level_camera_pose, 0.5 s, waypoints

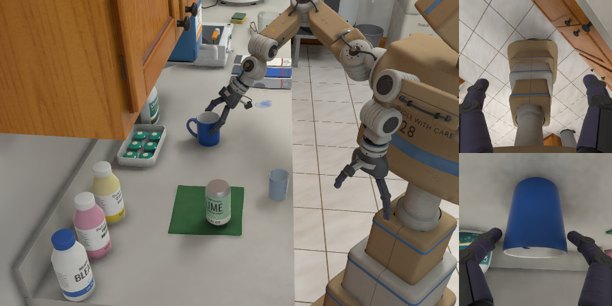R -69 788 1250, -62 77 -16, 24 0 -97, 91, tips 0 -55 146, 0 53 146. L 326 733 811, 0 100 0, -63 0 78, 126, tips 0 75 146, 0 -74 147. Camera 1777, 0 59 81, 100 0 0
R483697562438577484524500403091t500500500i500500500 L582683453500600500437500578126t500500500i500500500

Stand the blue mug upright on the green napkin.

R483697563438577485524500403076t500506500i500490500
